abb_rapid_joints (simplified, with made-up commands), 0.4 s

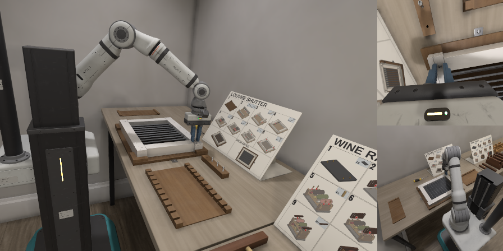R joints 114 36 90 1 54 72, -178 -536 68, 1 1 -100, 12 99 1, 15. Torso joints 429. Base. Camera -984 -59 445, 83 -45 -32, -45 -89 9
MoveAbsJ [114.1,36.3,89.9,0.5,54.4,72.3], v10, fine, tool0;
g_MoveTo 15.0;
Set_torso [428.9];
Set_base [0.0,0.0,0.0];

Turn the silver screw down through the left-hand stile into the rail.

MoveAbsJ [114.1,36.2,89.9,0.8,54.4,42.9], v10, fine, tool0;
Set_base [0.1,0.0,0.0];
